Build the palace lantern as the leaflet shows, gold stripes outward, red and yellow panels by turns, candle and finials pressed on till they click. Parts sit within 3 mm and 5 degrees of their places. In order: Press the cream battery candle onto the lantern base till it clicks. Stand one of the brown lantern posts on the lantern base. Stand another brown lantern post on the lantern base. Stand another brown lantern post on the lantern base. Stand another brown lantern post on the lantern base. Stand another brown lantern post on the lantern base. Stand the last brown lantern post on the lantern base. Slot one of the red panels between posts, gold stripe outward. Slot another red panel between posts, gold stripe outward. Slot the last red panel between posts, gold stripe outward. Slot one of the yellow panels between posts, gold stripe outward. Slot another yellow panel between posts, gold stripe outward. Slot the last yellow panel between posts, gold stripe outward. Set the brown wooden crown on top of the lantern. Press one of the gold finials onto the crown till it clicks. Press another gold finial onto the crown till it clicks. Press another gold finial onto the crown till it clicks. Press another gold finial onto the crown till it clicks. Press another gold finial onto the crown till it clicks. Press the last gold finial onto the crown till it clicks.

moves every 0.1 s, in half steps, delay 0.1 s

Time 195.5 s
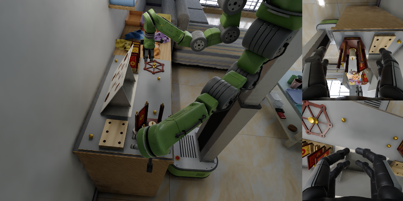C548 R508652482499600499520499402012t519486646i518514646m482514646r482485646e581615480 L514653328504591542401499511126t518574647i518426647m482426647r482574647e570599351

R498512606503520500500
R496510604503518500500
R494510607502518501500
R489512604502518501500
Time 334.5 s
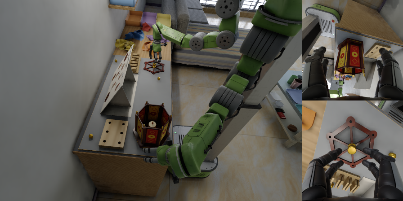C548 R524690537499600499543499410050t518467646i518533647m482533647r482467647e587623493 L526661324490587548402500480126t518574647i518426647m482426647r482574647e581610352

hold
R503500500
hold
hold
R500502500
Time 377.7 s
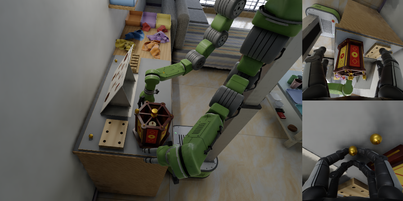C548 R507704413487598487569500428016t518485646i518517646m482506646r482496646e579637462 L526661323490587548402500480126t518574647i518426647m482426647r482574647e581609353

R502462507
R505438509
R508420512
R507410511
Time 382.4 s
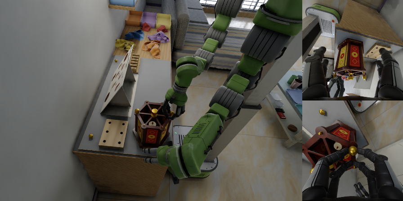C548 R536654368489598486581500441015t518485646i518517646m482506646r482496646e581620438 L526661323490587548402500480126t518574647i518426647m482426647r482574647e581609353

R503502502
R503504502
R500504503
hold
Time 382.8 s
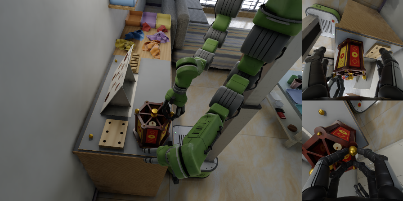C548 R536655368490598486581500441015t518485646i518517646m482506646r482496646e581620438 L526661323490587548402500480126t518574647i518426647m482426647r482574647e581609353

R502500501
R503502502
R502502501
R502502501
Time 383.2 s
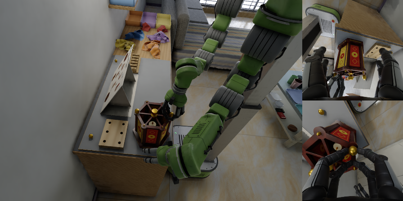C548 R536656368489598486581500441015t518485646i518517646m482506646r482496646e581621438 L526661323490587548402500480126t518574647i518426647m482426647r482574647e581609353

R503502502
R502504504
R503506502
R503508502
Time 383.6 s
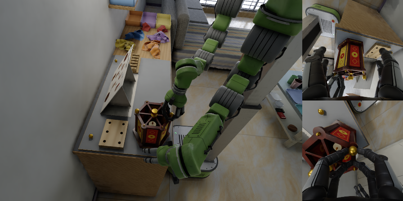C548 R536656368489598486581500441015t518485646i518517646m482506646r482496646e581621438 L527661323490587548402500480126t518574647i518426647m482426647r482574647e581609353

R503508502
R502498501
hold
hold
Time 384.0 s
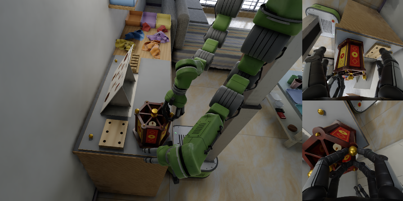C548 R536656368490598486581500441015t518485646i518517645m482506646r482496646e581621438 L527661324490587548402500480126t518574647i518426647m482426647r482574647e581609353

hold
R502500504
hold
Rt500513495i500482493m500480490r500520489
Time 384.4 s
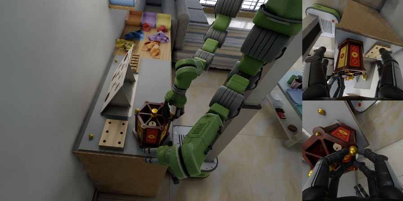C548 R536656368489598486581500441015t518485646i518517645m482506646r482496646e581621438 L526661323490587548402500480126t518574647i518426647m482426647r482574647e581609353

Rt500505499i500493498m500492497r500508497
Rt500499500i500501500m500501500r500499500
Rt500499500i500501500r500499500
Rt500498500i500501500m500501500r500499500
R503500502t500498500i500502500m500502500r500498500
Rt500495500i500505500m500506500r500495500
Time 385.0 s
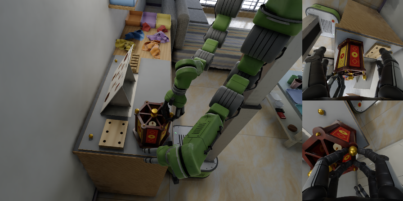C548 R536657368490598486581500441020t518483646i518519646m482508647r482493647e581621438 L526661323490587548402500480126t518574647i518426647m482426647r482574647e581609353

Rt500489500i500511501m500517500r500483500
Rt500491500m500517500r500482500
Rt500495500i500506500
Rt500500501i500501500
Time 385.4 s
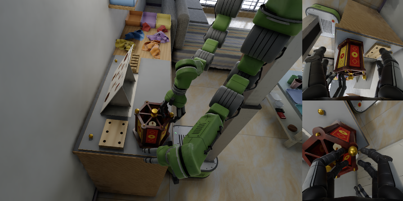C548 R536657368489598486581500441040t518473646i518528647m482523647r482478647e581621438 L526661323490587548402500480126t518574647i518426647m482426647r482574647e581609353

Rt500501500i500497500
hold
R503490502i500498500
R503482502
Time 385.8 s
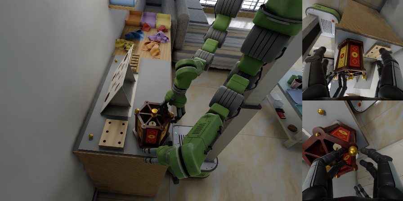C548 R536657368489598486581500441037t518474647i518527647m482526647r482474647e581621438 L526661323490587548402500480126t518574647i518426647m482426647r482574647e581609353

R503474502
R502468504
R503468502
R503470502
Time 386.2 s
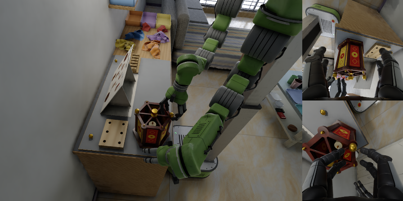C548 R536651368489598486581500441037t518474647i518526647m482527647r482474647e581619438 L526661323490587548402500480126t518574647i518426647m482426647r482574647e581609353

R503480502
hold
hold
R499494520
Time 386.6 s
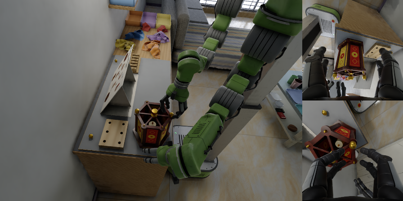C548 R536648369489598486581500441037t518474647i518526647m482527647r482474647e580617437 L526661323490587548402500480126t518574647i518426647m482426647r482574647e581609353

R495488542498498499500
R489488565498490499500
R487494581500482500500
R484500587502476501500
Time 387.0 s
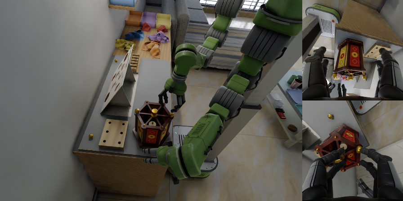C548 R534646378491598484584499445037t518474647i518526647m482527647r482474647e581618442 L526661323490587549402500480126t518574647i518426647m482426647r482574647e581609353

R483506586502472501500
R483510586501470498500
R482512588501468498500
R477516589501468498500
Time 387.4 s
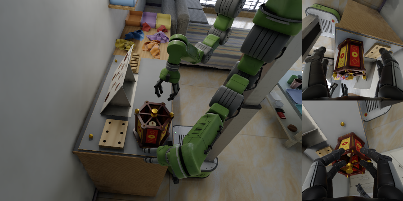C548 R530647397494598482593499464037t518474647i518526647m482527647r482474647e583620454 L526661324490587548402500480126t518574647i518426647m482426647r482574647e581609353

R476524585502470501500
R479546568502476501500
R485568547502482501500
R489584520
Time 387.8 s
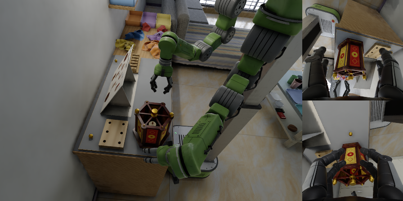C548 R525655412497598482599499483037t518474647i518526647m482527647r482474647e585622463 L526661324490587548402500480126t518574647i518426647m482426647r482574647e581609353

R493590499500498500500
R496590489
R499588489
R500590490
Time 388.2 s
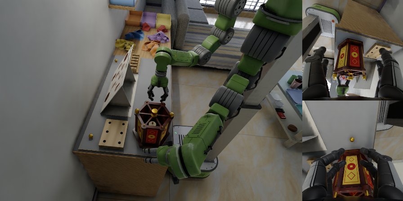C548 R524675412499598482599499486037t518474647i518526647m482527647r482474647e586630465 L526661323490587548402500480126t518574647i518426647m482426647r482574647e581609353

R502590491
R502574491
R499550492
R498524496
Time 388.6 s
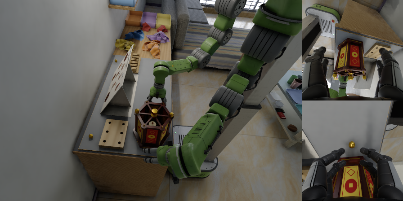C548 R523692410499598482599499486037t518474647i518526647m482527647r482474647e587635465 L526661324490587548402500480126t518574647i518426647m482426647r482574647e581609353

hold
hold
hold
R503506500
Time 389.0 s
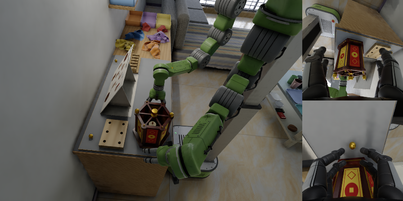C548 R523694410498598482599499485037t518474647i518526647m482527647r482474647e587636465 L526661323490587548402500480126t518574647i518426647m482426647r482574647e581609353

R501514498
R500518497
R498520496
R501524496
